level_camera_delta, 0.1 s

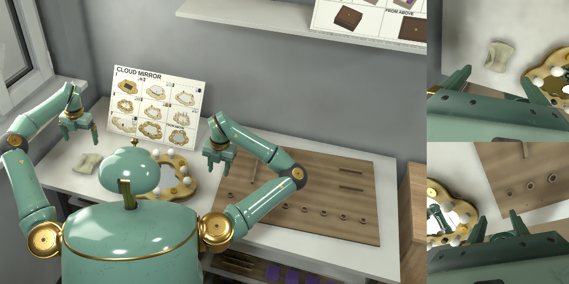R 41 1021 1045, 0 100 0, 94 0 -35, 50. L -494 1023 1208, 0 100 0, 98 0 -19, 110. Base. Camera 1163, 1 65 76, 100 -2 0

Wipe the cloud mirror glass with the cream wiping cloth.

done
